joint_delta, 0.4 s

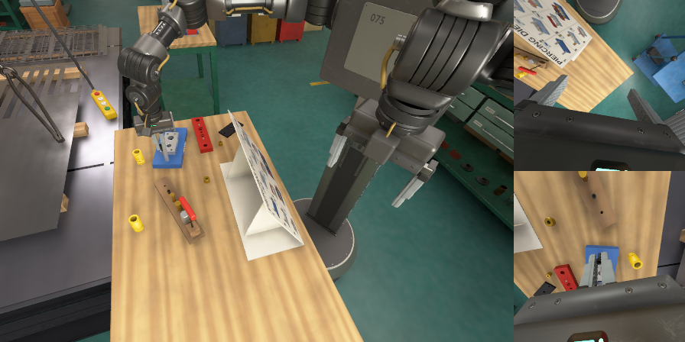R joints 89 46 -118 69 -63 9 -127, 563 -482 1008, 0 -1 -100, 89 -46 0, 9. L joints 121 17 -102 97 -85 30 168, 511 132 1317, 0 0 -100, 0 100 0, 110. Torso joints 924. Base. Camera 845 163 1635, -52 -40 -76, -67 74 6

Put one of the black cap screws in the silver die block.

R501599521566489469595492 L500500500501500500500500 B500500500
